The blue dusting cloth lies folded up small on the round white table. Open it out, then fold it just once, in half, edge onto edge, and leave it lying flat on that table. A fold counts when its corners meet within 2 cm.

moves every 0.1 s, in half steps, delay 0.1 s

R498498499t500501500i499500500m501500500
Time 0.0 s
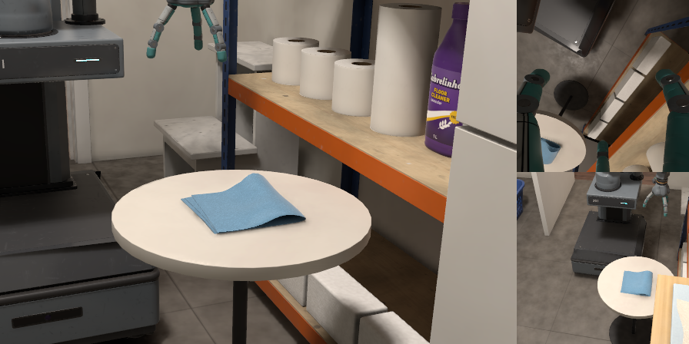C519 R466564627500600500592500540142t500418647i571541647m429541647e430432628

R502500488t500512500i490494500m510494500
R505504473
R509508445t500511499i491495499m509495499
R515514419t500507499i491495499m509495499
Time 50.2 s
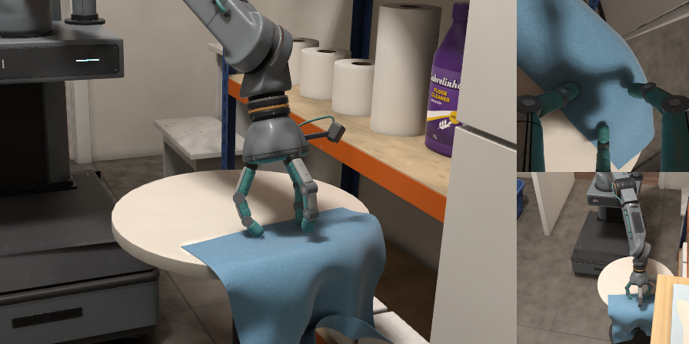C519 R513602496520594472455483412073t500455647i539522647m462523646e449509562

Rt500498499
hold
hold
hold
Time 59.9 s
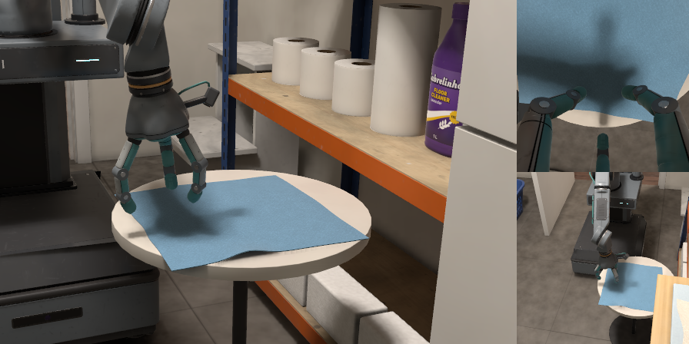C519 R470593502514599509509508401072t500470650i531518650m442533646e427484550

Rt500516497i490495499m493504499
Ri489494498m494503499
Ri489494497m495503499
Ri490494497m495503499
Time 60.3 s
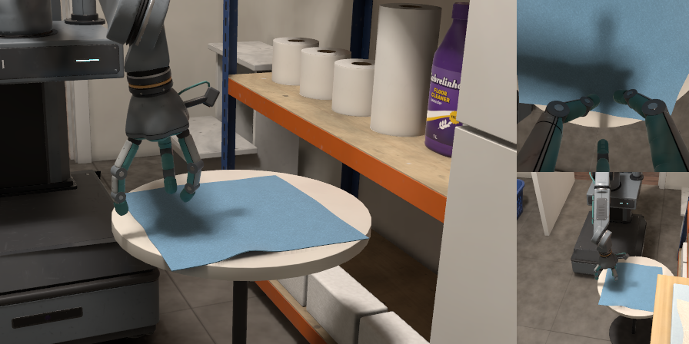C519 R470593502514599509509508401058t500488647i519511649m434538645e428484550

Ri492495498m496502499
Ri495497499m496502499
Rm496502500
Rm496502500
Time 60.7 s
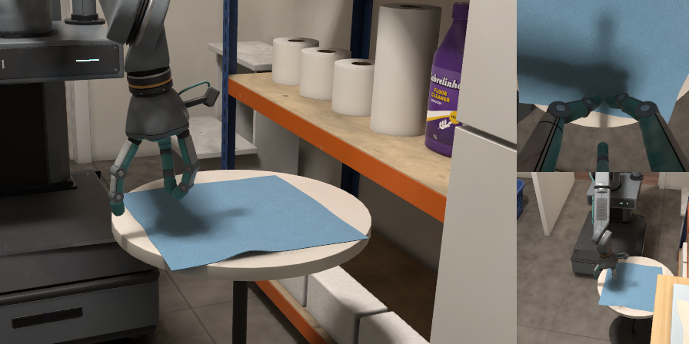C519 R470593502514599509509508401055t500489647i510506647m428542644e428484550

Rm496502499
R493508499500506503500m495503498
R486520499499514504500m495503498
R476536498498520506500m495503498
R471544497495524506500
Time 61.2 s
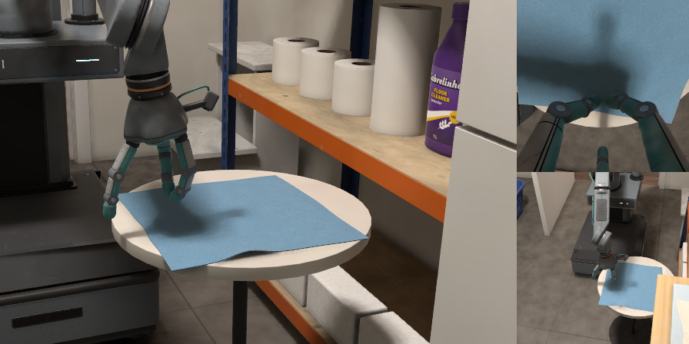C519 R469595502513599509505508400060t500489647i510506646m421545642e428485550

R474544497496522505500
R480538499497516503500
R487532500499510502500
R493524499
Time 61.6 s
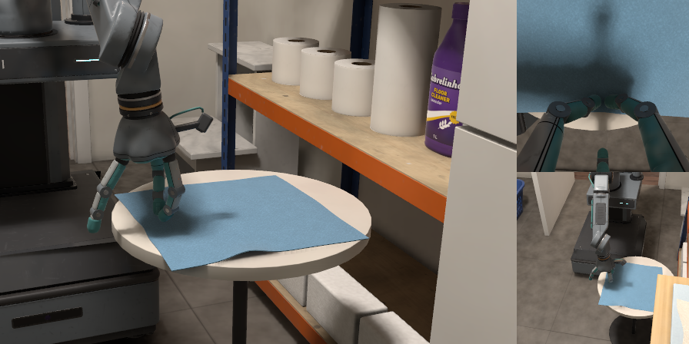C519 R465602502511599506493507400061t500489647i510506646m419547641e427488548

R497516500
R497508500
R493506499502500494500
R484506497506500487500
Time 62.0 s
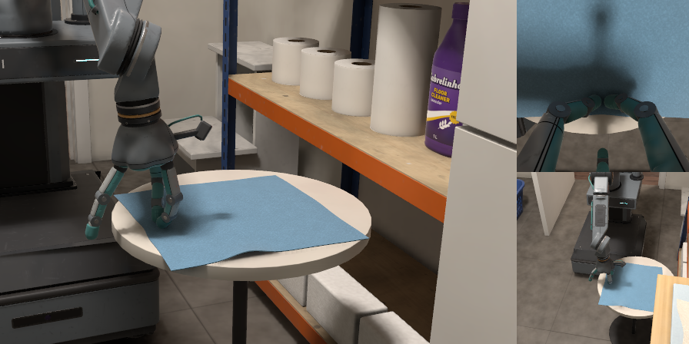C519 R465604502512599505492506401061t500489647i510505646m419547641e427489548

R470508493513500475500
R456510490519500464500t500499500
R445512488524500452500
R438512487527500445500t500498500
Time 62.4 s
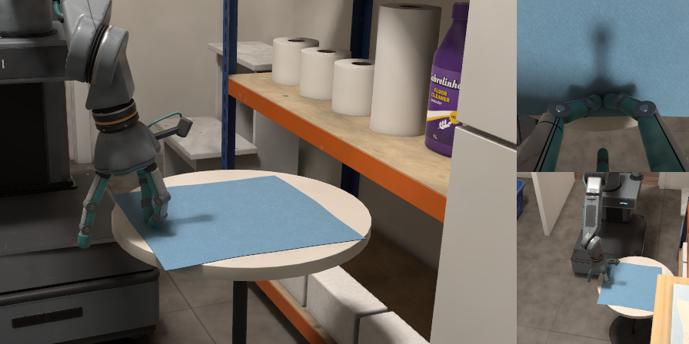C519 R461605501525596512493514401061t500489646i511504646m419547641e422490545

R441512487526500444500
R449510486522500451500t500498501i499503501
R462508489516500462500i497506501
R472506493512500473500t500501501i496508501
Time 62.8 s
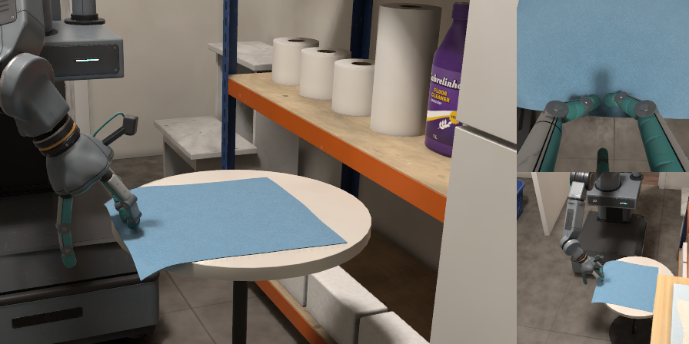C519 R453605499551583524499529404063t500487647i512504647m419547641e407496537

Rt500503501i494509500
Rt500504500i492509499
Rt500505499i491508498
hold
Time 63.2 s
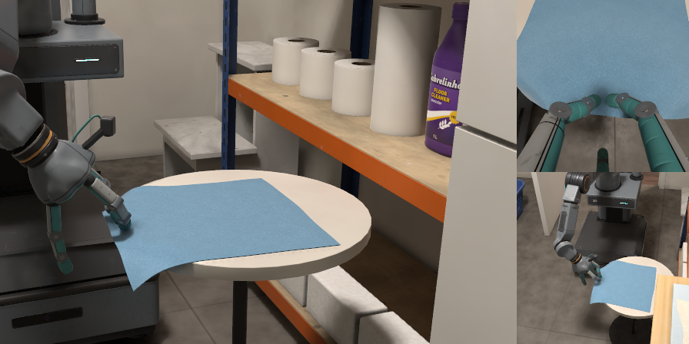C519 R451605498558577527502532405062t500489648i512507648m419547641e401501535

R497506500500498500500t500499499i498499499
Rt500496498i498498498
Rt500493498i497497497
R499504502500500500500t500494498i495498497
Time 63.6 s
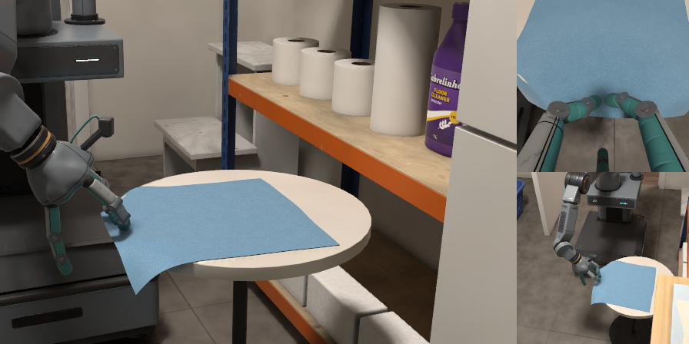C519 R451606498558577527502532405063t500488646i512505647m419547641e401501534

Rt500498500i492500497
Rt500503501i491503498
Rt500504502i490505499
Ri491508500
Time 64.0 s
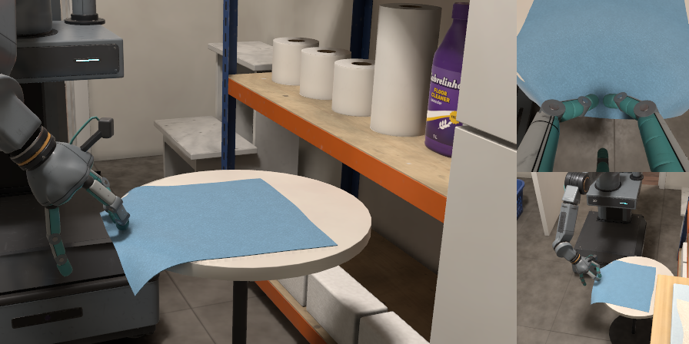C519 R451606498559576527502532405063t500486646i510503645m419547641e401501534

Ri492509501m502499501
Ri494510501m508496504
Ri496511501m514492507
Ri498512500m515492507
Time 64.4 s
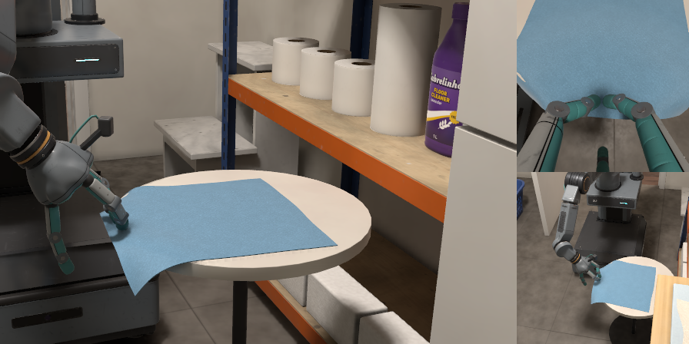C519 R451605498559576527502532405057t500488647i509504647m423544643e401501534

Ri500513500m515491506
R500504503i501514500m515491505
Ri501514500m515491504
Rm515491503
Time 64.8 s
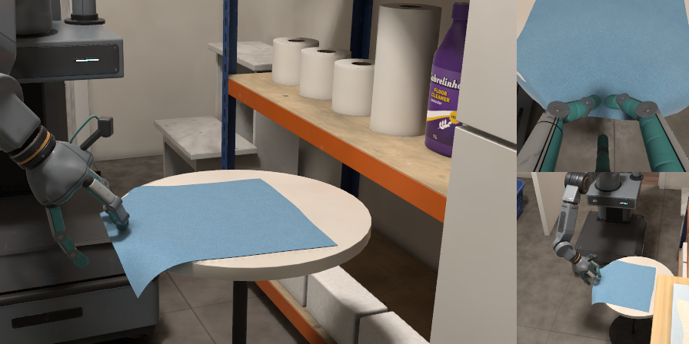C519 R451606498559576527502532405046t500488647i511507646m441534651e401501534

Ri499510502m515491502
Ri495504502m516491501
Ri492499500m515491500
Ri493497500m515491499
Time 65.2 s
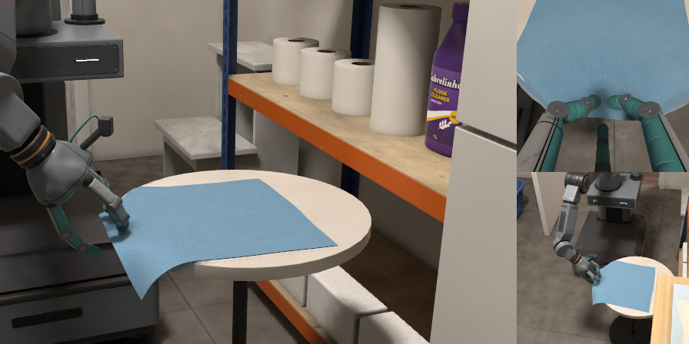C519 R451605498559576527502532405032t500488647i511509646m459523653e401501534

Ri494496500m515491498
R499506504i494494500m515492497
Ri495495499m515492496
Ri495498497m515492495
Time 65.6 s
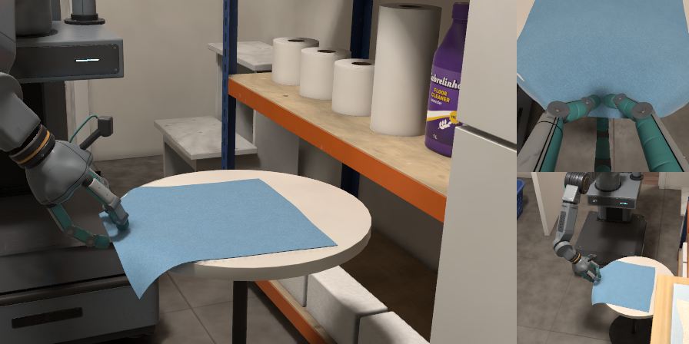C519 R451605498559576527502532405016t500488647i510503648m477513651e401501534

Ri498504498m514492494
Ri502510500m514492493
Rt500501500i501513500m512493495
Ri501513499m513492493
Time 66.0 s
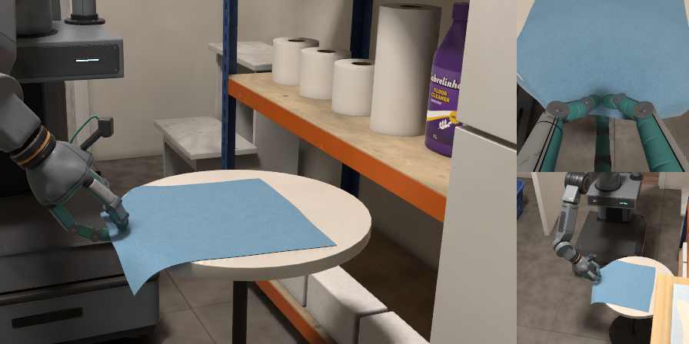C519 R451606498559576527502532405010t500488647i510504646m486508648e401501534

Ri501513500m513492493
Ri501509501m513493493
Ri499504503
Ri495496501
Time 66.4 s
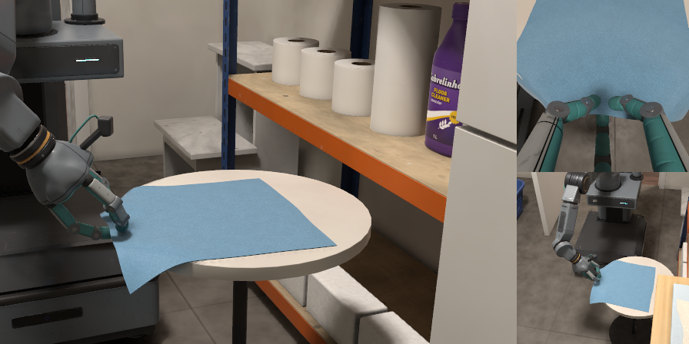C519 R451605498559576528502533405012t500488647i511511645m488507648e401501534

Ri496492500
Rt500501500i497490500
Ri497490499
Ri498496499
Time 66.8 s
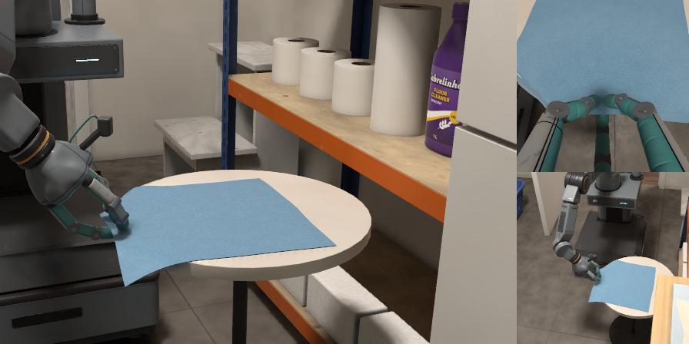C519 R451605498559576528502533406009t500488647i510504647m488507648e401501534

Ri500502499
Ri500505500
Ri501505500
hold
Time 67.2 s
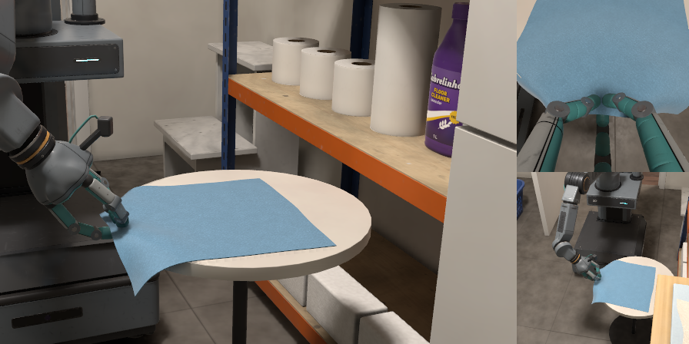C519 R451605498559576528502533406008t500488647i510502646m488507648e401501534

hold
hold
hold
Rt500509497i492498497m510494495
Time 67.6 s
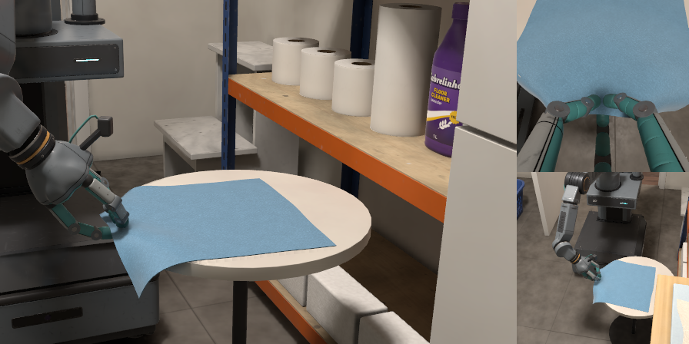C519 R451605498559576528502533406008t500488647i510503646m488507648e401501534

Rm512493493
Rt500509497
Rm512492493
hold
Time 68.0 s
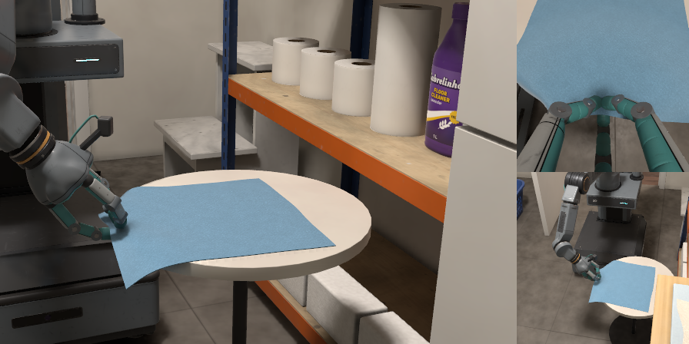C519 R451605498559576528502533406005t500491646i507502645m488508649e401501534

hold
hold
hold
hold
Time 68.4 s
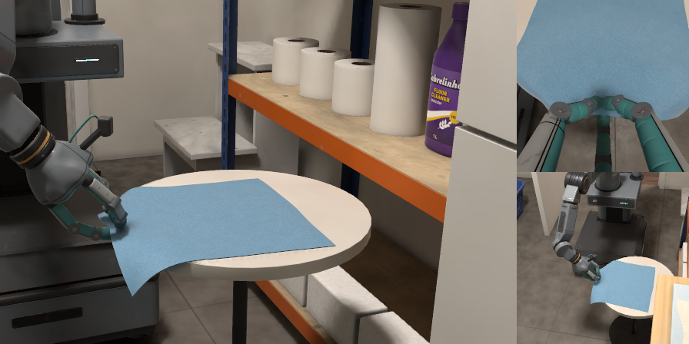C519 R451605498559576528502533406004t500491646i506502645m488508649e401501534

hold
hold
hold
hold
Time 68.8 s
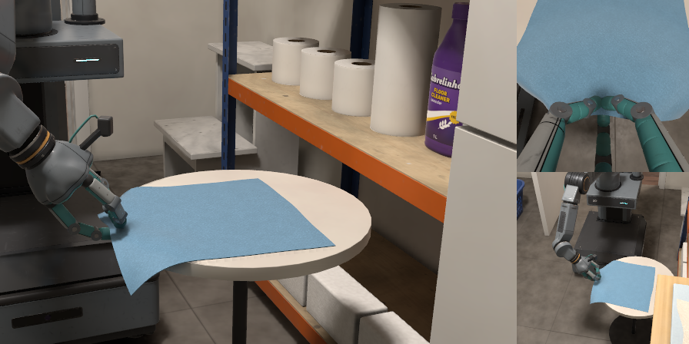C519 R451605498559576528502533406004t500491646i506502645m488508649e401501534

R502498501494498508500
R504488501487494515500
R509472502480490527500
R513454503474488538500
R521434507469484544500m511492493
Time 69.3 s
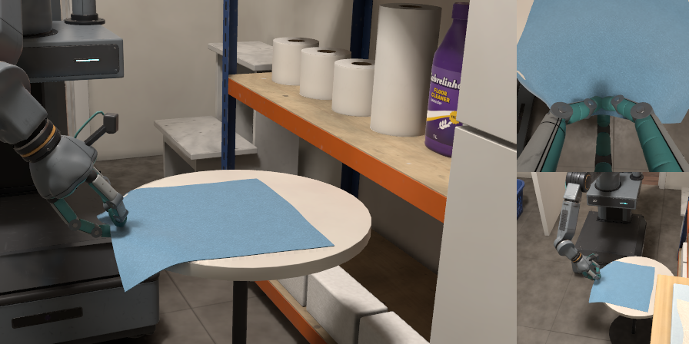C519 R451604498553581526502529404002t500492646i506502645m489508648e403497536

R531416510465478546500
R548400517467472537500m510493493
R569390523470466530500
R588392534475460521500
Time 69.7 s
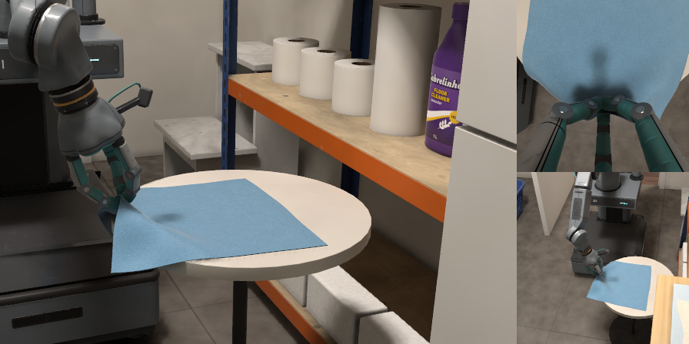C519 R455593499530594515508513401001t500493646i506502645m491506647e413481544

R605406543479460519500
R618428551482464519500
R629452558485472518500m511493493
R632480563486482520500
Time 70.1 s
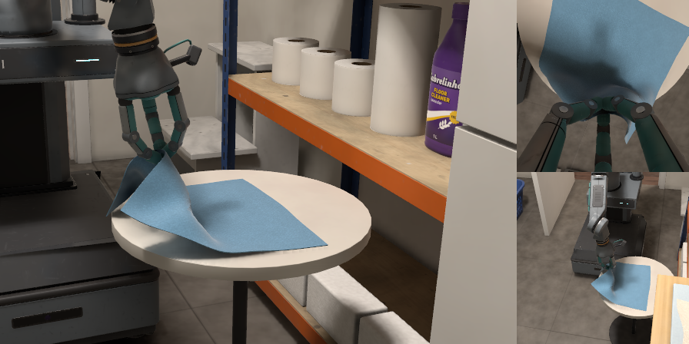C519 R470578505517598508527503404001t500493646i506502645m491506647e425472554

R631504564488490521500
R619526560490496518500
R603540551493500515500
R578540541495500509500
